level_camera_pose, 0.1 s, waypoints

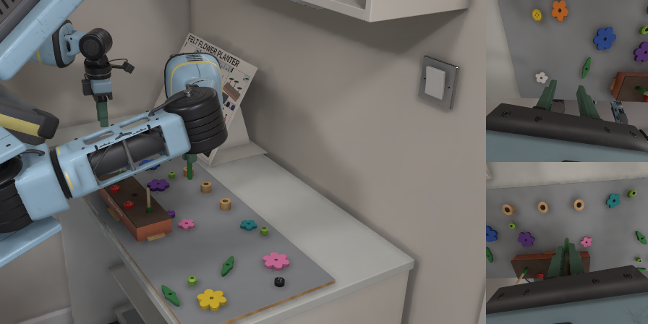R -115 632 1321, 1 100 0, 65 0 -76, 11. L -371 652 1584, 0 100 0, 35 0 -94, 40. Base. Camera 784, 1 44 90, 100 -1 0
R471658580501600500565500424011 L407663646500600500535500406040 B500500500

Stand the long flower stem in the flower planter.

R453658579499600500565501424000
